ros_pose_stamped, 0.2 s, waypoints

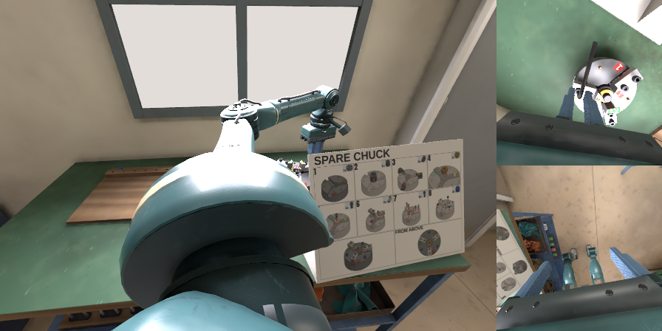R 475 -73 332, 0 0 -100, 0 -100 0, 110. L 388 648 118, 1 0 -100, -97 -24 -1, 17. Base. Head 80 34. Camera 45 87 489, 15 82 -56, 98 -18 0
right_pose: {position: {x: 0.4749, y: -0.0735, z: 0.3324}, orientation: {x: -1.000, y: 0.000, z: 0.000, w: 0.000}}
right_gripper: {position: 0.1100}
left_pose: {position: {x: 0.3878, y: 0.6479, z: 0.1176}, orientation: {x: -0.788, y: 0.616, z: -0.005, w: 0.004}}
left_gripper: {position: 0.0174}
base: {forward: 0.0000, left: 0.0000, turn_left: 0.000}
head: {pan: 1.391, tilt: 0.590}

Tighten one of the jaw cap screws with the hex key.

right_pose: {position: {x: 0.4748, y: -0.0737, z: 0.3325}, orientation: {x: -1.000, y: 0.000, z: 0.000, w: 0.000}}
left_pose: {position: {x: 0.3883, y: 0.6476, z: 0.1174}, orientation: {x: -0.788, y: 0.616, z: -0.005, w: 0.004}}
base: {forward: -0.0002, left: 0.0000, turn_left: 0.000}
head: {pan: 1.389, tilt: 0.590}
